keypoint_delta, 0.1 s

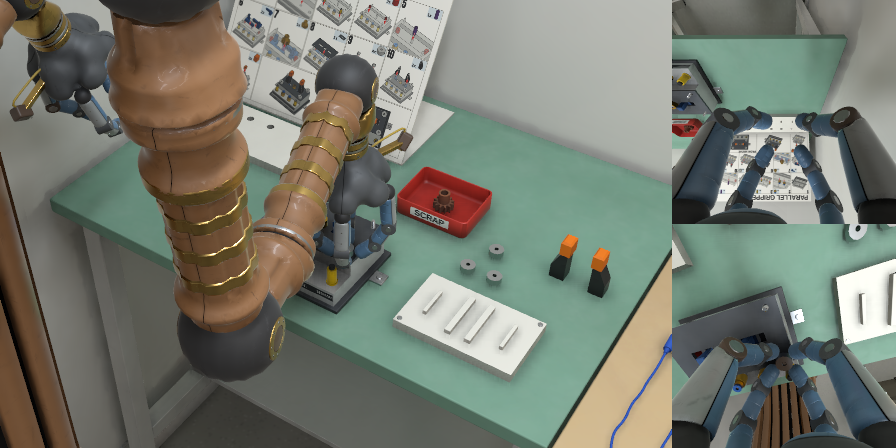R 18 1024 1118, 0 100 0, -10 0 -100, 26, tips 0 -23 178, 23 0 178, 0 23 179, -22 -1 177. L -333 881 1279, 26 88 39, -94 33 -12, 50, tips 0 35 179, 35 0 179, 0 -35 179, -34 0 179. Base. Camera 1102, 0 66 75, 100 0 0

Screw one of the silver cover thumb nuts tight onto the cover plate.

R501499500499499505499499496t500499500i502500500m500501500r498500501 L500500500505498501496501499t500500499i500500500m500500500r500500500 B500500500
